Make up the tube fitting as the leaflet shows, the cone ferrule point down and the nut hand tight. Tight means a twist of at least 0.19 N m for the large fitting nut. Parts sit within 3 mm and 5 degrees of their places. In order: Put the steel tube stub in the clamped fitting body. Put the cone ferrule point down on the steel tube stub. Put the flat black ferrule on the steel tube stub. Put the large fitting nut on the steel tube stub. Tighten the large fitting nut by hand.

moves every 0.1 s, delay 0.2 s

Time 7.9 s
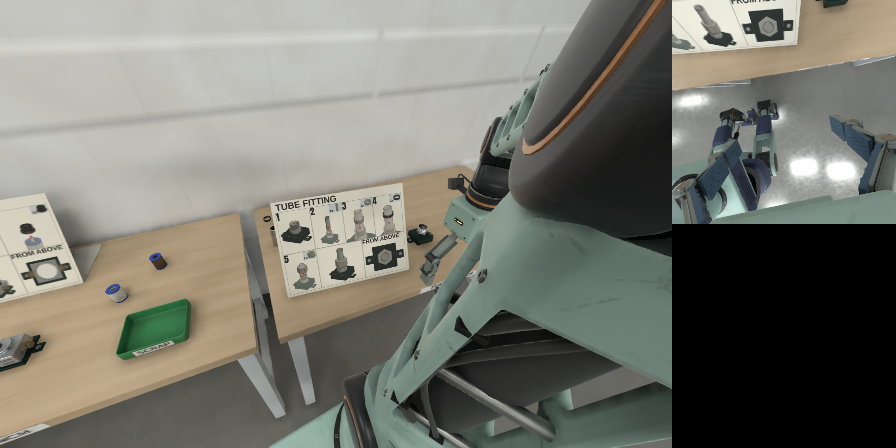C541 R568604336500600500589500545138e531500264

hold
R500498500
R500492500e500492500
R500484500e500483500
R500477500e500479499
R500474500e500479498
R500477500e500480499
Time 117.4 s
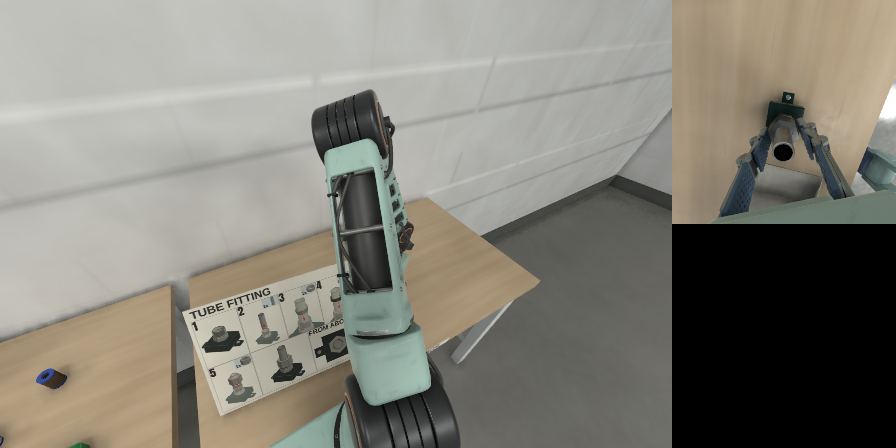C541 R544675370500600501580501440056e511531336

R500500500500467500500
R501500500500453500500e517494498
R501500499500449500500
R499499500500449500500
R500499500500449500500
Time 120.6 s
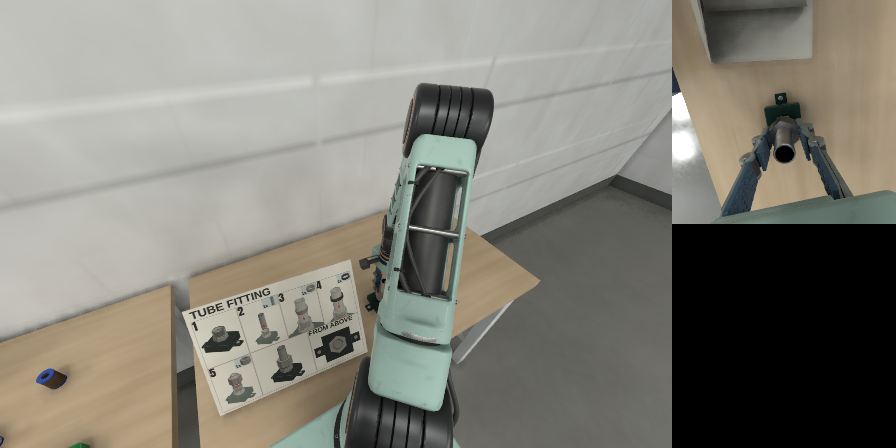C541 R544675370500600500461500592041e537526331

R499500499500551500500
R499500499500551500500
R499500498500551500500
R499500498500551500500
R499500498499551500500
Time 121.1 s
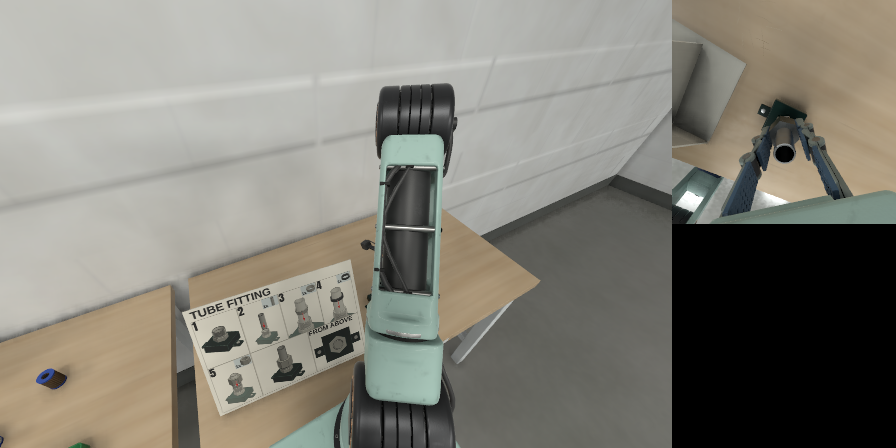C541 R544675370500600501555500584041e528527333

R499500498499551501500e479504504
R499499498500551501500
R499499498499551500500
R499499498499551501500
R499499498499551501500
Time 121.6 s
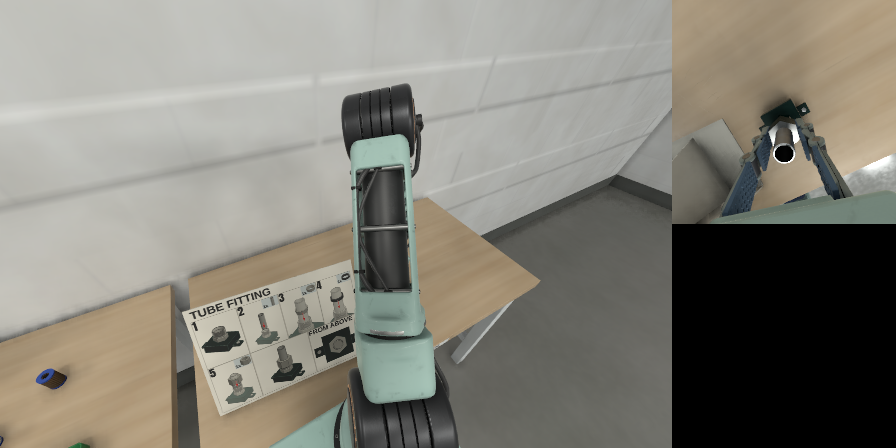C541 R544675370500600501600500501041e517529335

R499499498499547500500
R498499498500529500500
R498499498500511500500
hold
hold
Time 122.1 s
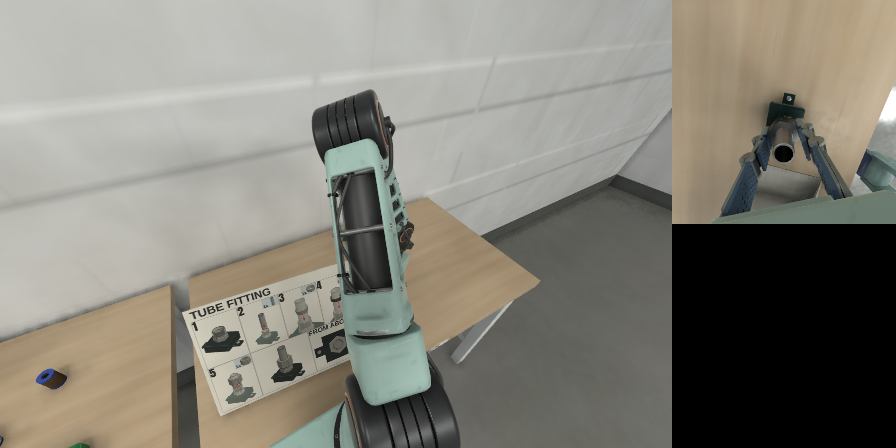C541 R544675370500600501580501440041e511531336

R500500500500500500500
hold
hold
hold
R500500500500499500514
hold
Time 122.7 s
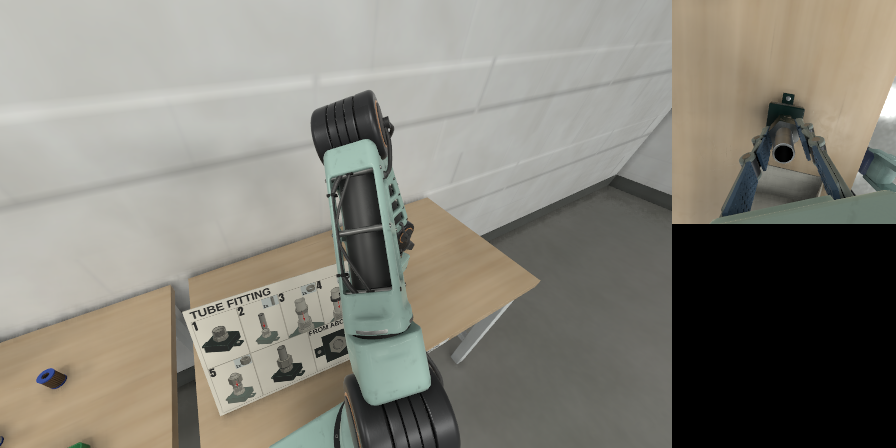C541 R544675370500600501579501439041e510531336

hold
hold
R500500500500499500500
R499500499499482500500
R499500499499460500500
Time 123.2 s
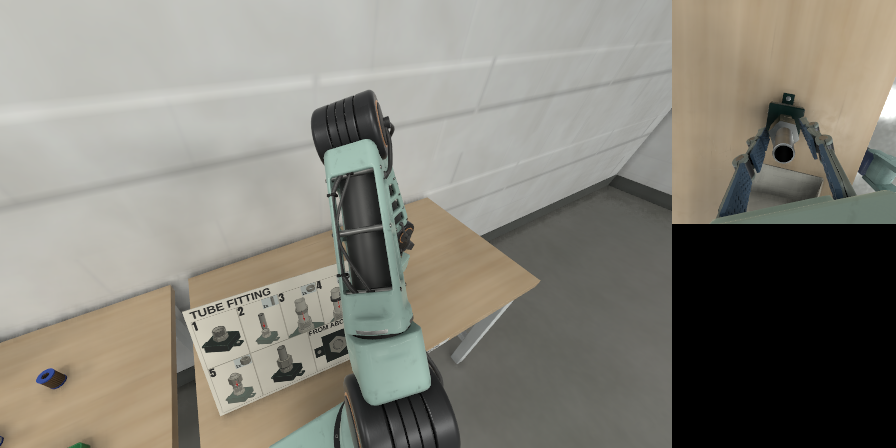C541 R544675370500600501580501439055e510531336

R500500499500450500500
R500500499500449500500
R500499500500449500500
R500500500500449500500
R500500500500449500500
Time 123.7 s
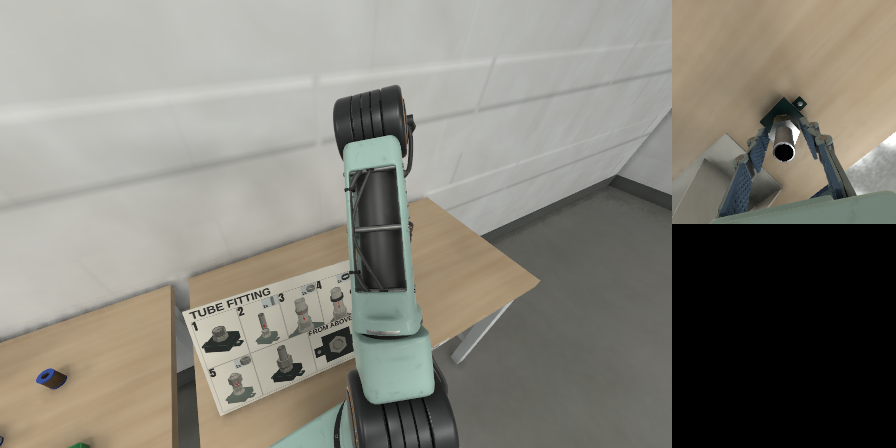C541 R544675369500600500599500514055e521528335

R500500500500449500500e515498497
R500500501500449500500
R499500500500450500500
R500500500500450500500
R500500500500449500500
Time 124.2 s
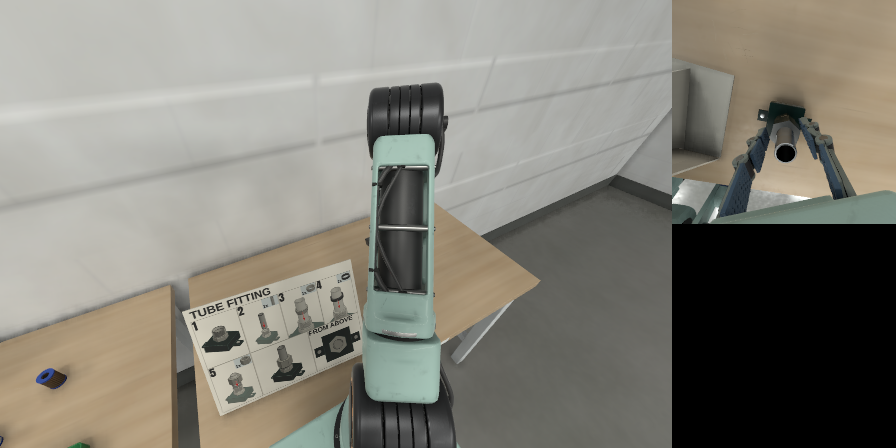C541 R544675370500600500544500590055e530526333

R500500501500449500500
R500500500500449500500
R501500500500449500500
R500500500500451500500
R500500500500467500500e509500498
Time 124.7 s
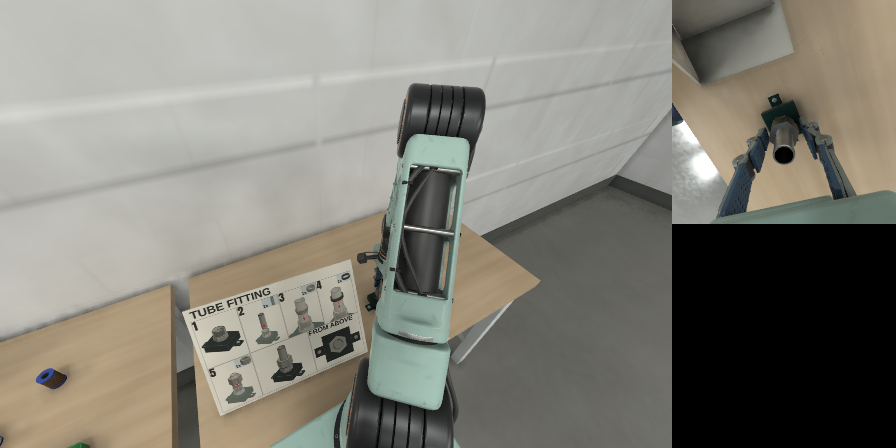C541 R544675370500600500458500591055e538526331

R500500499500488500500
hold
R500500500500500500482
hold
hold
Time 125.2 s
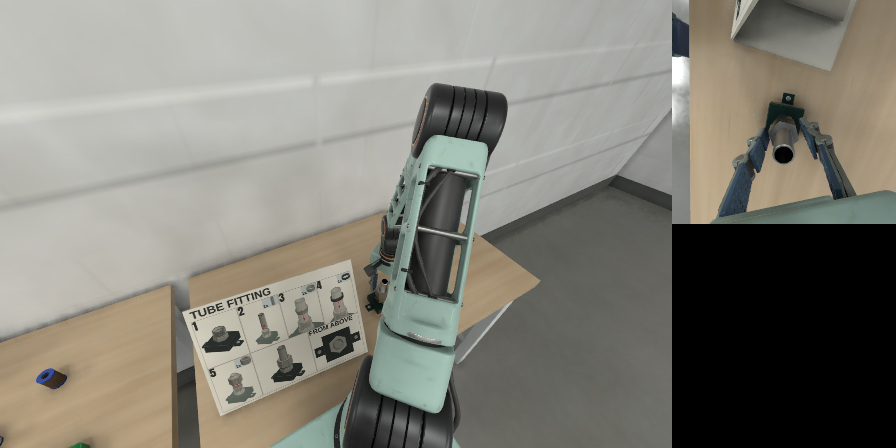C541 R544675370500600500420500560055e543527330

hold
hold
hold
R500500500500512500500
R500500500500524500500
R499500500500528500500
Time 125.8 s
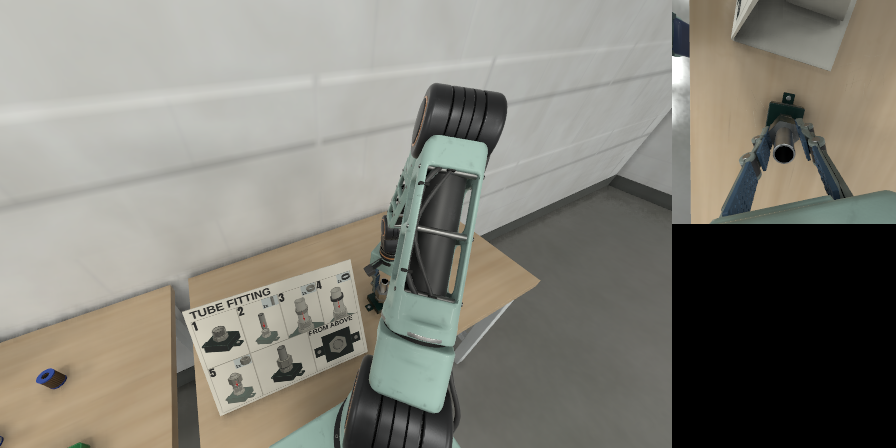C541 R544675370500600500421500561041e542526330

R500500500500527500500
R500500500500527500500
R500500500500527500500
R500499500500527500500
R500499500500527500500
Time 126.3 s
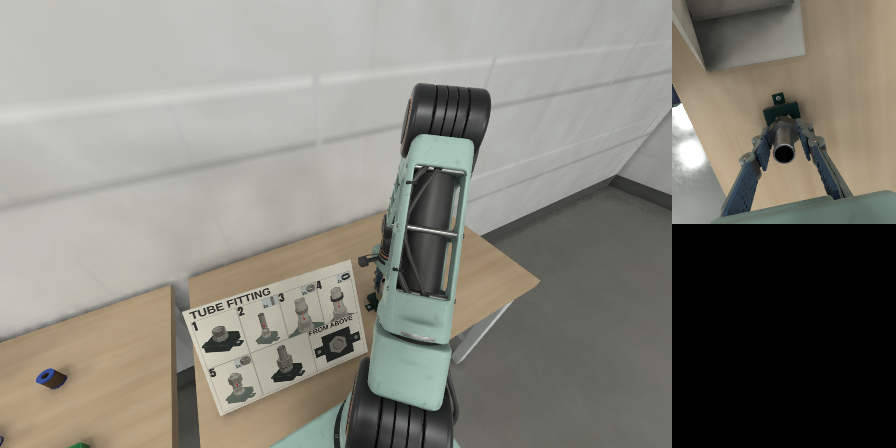C541 R544675370500600500463500593041e537526331

R500499499501527500500
R500499499501527500500
R500499499500527500500e488500502
R499499499500527500500
R499499499500527500500
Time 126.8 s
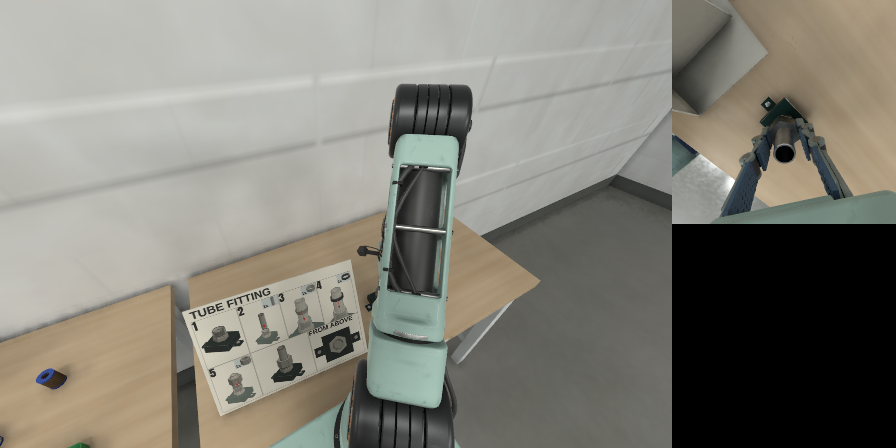C541 R544675370500600500514500599041e532526332

R499499499500527501500
R499499499500527501500
R499499499500527500500
R499500499499527500500
R499500499499527500500
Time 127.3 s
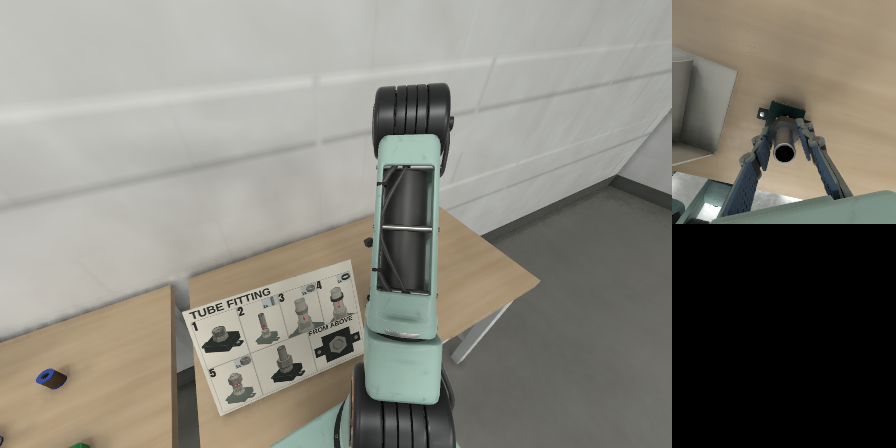C541 R544675370500600501562500579041e527527333

R499500499500527500500
R499500498500527501500
R499500499500527501500e487502502
R499499499499527500500
R499500499499527500500
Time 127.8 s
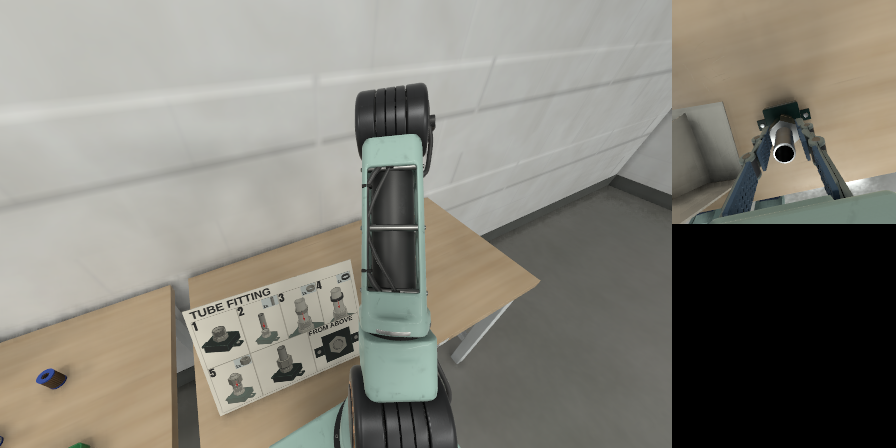C541 R544675370500600501591500542041e523527334

R499500499500527501500
R499500499500527501500
R499500499499527500500
R499500499499527500500
R499500499500527501500
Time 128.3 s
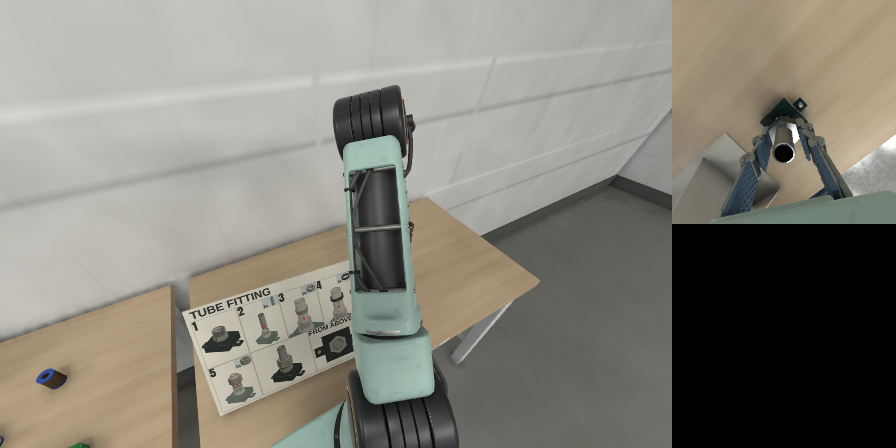C541 R544675370500600501599500486041e515529335

R499500499500527501500
R499500499500525500500
R499500499500515500500
hold
hold
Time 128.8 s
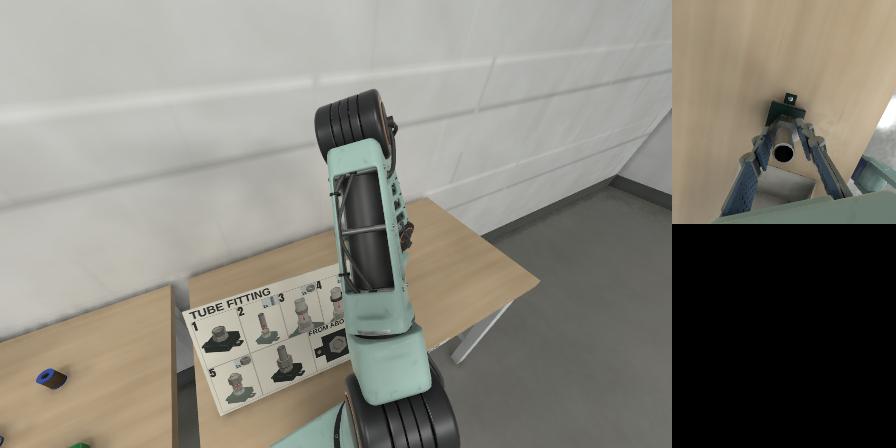C541 R544675370500600501581500441041e511531336

R499499499500500501515
hold
hold
hold
R500501500499496500500
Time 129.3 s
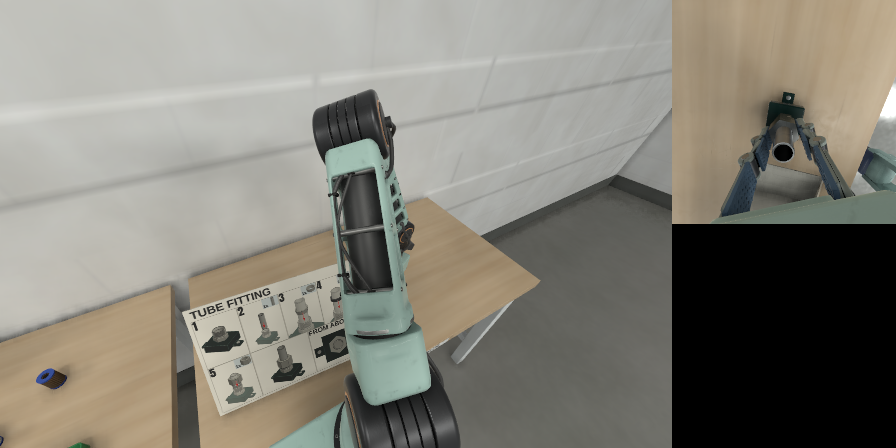C541 R544674370499600501580501439053e511531336

R500501500500478499500
R500500500500458499500
R501499500500450500500
R500500501500449500500
R500500500500449500500e517496497
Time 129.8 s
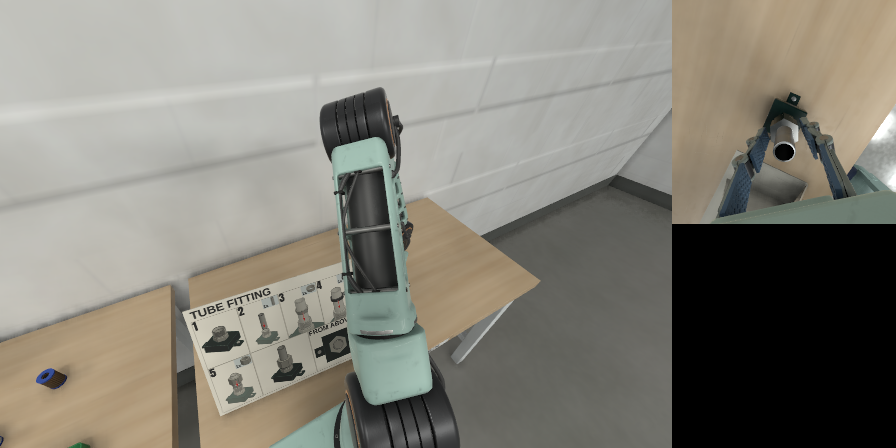C541 R544675369500600500598500479056e517529335

R500500500500449500500
R500500500500450500500
R500500500500450500500
R500500500500449500500
R500500500500449500500
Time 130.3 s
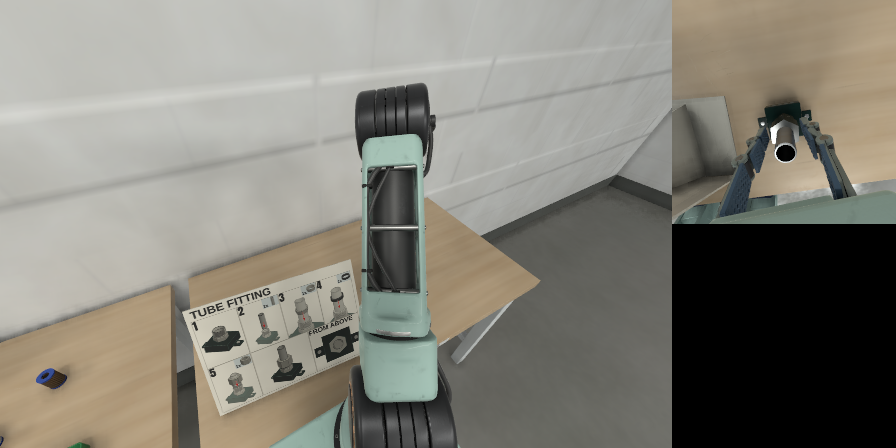C541 R544675370500600500572500569056e527527333

R501500500500449500500
R500500500500449500500
R500500500500449500500e514499497
R500500500500449500500
R499500500500449500500
